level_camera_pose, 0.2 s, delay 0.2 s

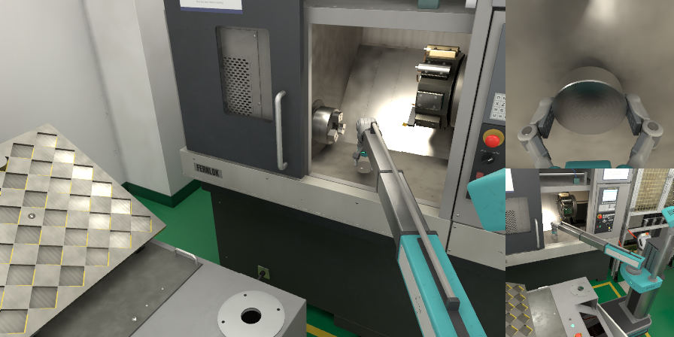R 420 972 1644, 1 100 0, -84 1 54, 63. Camera 1002, -3 50 87, 100 6 0
R605743661501600500416501554063

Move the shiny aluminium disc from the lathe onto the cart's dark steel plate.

R605731661501600500416501554053
